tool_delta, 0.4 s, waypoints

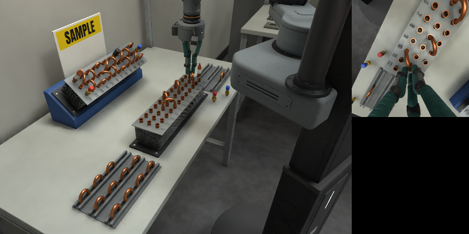R 56 527 1031, -1 100 0, -67 -1 -74, 11. Base. Camera 678, 0 60 80, 100 0 0

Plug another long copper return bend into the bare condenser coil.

R500498510498500500489 B500500500
